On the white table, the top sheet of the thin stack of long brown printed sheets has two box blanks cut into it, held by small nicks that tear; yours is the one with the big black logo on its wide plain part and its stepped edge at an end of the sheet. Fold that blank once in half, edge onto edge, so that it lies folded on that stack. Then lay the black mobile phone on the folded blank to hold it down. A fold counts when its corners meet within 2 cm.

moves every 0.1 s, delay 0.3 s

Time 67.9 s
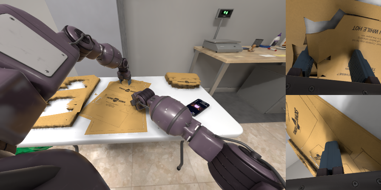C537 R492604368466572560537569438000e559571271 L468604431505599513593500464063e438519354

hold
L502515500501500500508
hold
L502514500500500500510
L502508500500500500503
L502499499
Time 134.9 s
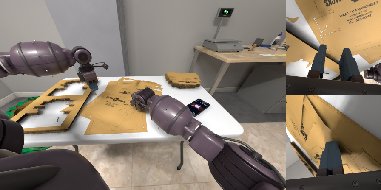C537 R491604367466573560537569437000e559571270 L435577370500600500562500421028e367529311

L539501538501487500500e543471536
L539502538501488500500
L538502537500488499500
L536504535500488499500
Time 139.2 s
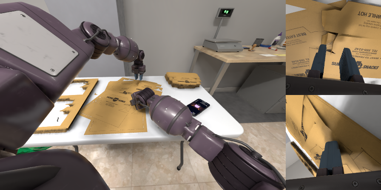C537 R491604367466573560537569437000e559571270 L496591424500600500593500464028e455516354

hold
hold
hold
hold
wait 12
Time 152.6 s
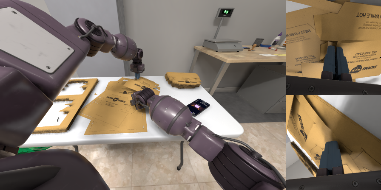C537 R491604367466573560537569437000e559571270 L494589424500600500593500464002e452513353

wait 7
R500503500 L491488499
R500499500 L482474497
R500496500 L477467496
R500492497 L478469494
R503488482 L478475490
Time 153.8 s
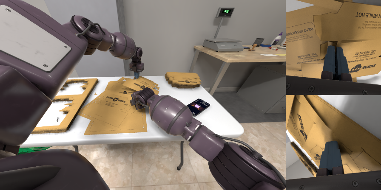C537 R491604367466573559537569437000e559570270 L492587423500600500593500464002e450512353

R505484466500499500500 L477481484
R506484459 L476489475
R504486458500499500500 L474496469499500500500
R501490459 L472501465
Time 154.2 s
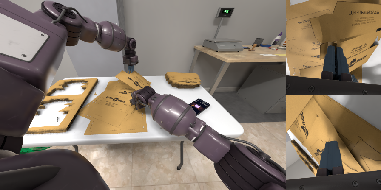C537 R492600364466573559537568437000e562570269 L483574421500600501593500464002e436504350

R499494460 L473502463
R496497461 L474502462
R495498465 L474503464e453526480
R497500478e504509492 L476509468e463523482
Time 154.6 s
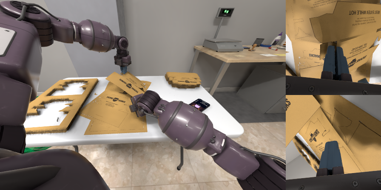C537 R493594344465573559538568438000e575573264 L470571406500600501593500464002e415504345

R499500492 L480515475
L487527486
L494535495
L497537499
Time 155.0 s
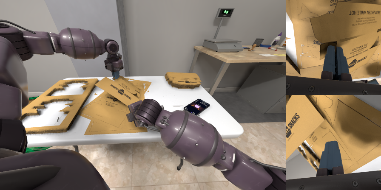C537 R492593332465573559538568438000e579577260 L459573392500600501593500464002e394515337

L497535501
L496532501
L496528501
L496525501
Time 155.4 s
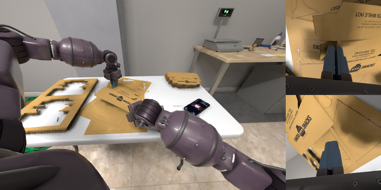C537 R492593332465573559538568437000e579578259 L456588390500600500593500464002e392516336

L496523501
L498514501
hold
L500500500
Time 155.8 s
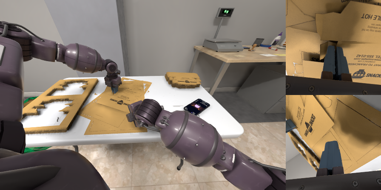C537 R492593332465573559538568437000e579578259 L455600390500600500593500464002e396514338

hold
hold
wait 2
L500500499
hold
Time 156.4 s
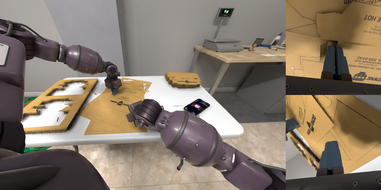C537 R492593332465573559538568437000e579578259 L454602390500600500593500464002e398513339

hold
hold
hold
hold
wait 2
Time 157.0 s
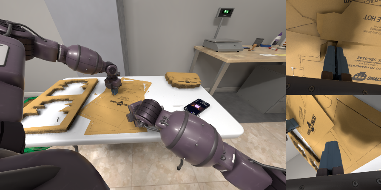C537 R492593332465573559538568437000e579578259 L454602390500600500593500465002e398513339

hold
hold
hold
hold
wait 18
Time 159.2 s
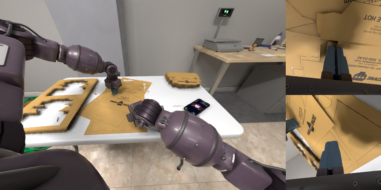C537 R492593332465573558538568437000e579578259 L454602390500600500593500464002e398513339

hold
hold
hold
hold
hold
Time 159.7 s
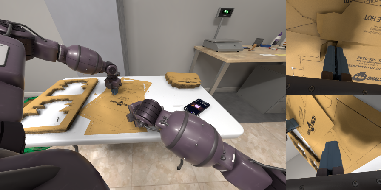C537 R492593332465573558538568437000e579578259 L454602390500600500593500464002e398513339

hold
hold
hold
hold
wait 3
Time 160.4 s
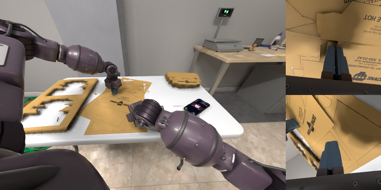C537 R492593332465573558538568437000e579578259 L454602390500600500593500464002e398513339

hold
hold
hold
hold
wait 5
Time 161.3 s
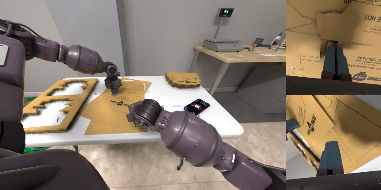C537 R492593332465573558538568437000e579578259 L454602390500600500593500464002e398513339

hold
hold
hold
hold
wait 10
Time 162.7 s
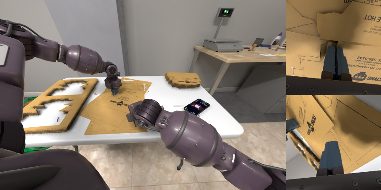C537 R492593332465573558538568437000e579578259 L454602390500600500593500464002e398513339

hold
hold
hold
hold
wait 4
